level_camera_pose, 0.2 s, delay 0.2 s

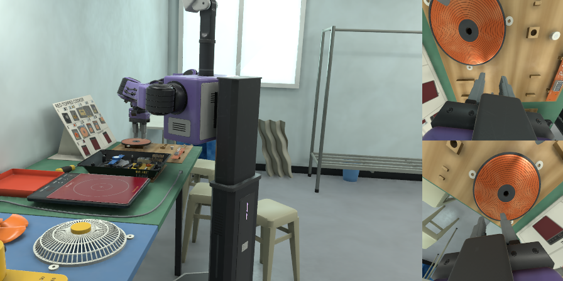R -389 428 2108, 0 100 0, -74 0 -68, 34. L -353 427 1945, 0 100 0, 95 0 -32, 34. Base. Camera 510, 1 22 98, 100 -4 0
R403607777500600500426500432034 L412607736500600500595500468034 B500500500

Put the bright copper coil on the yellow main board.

R403607777500600500427500432034 L412606736500600500595500468034 B557501527
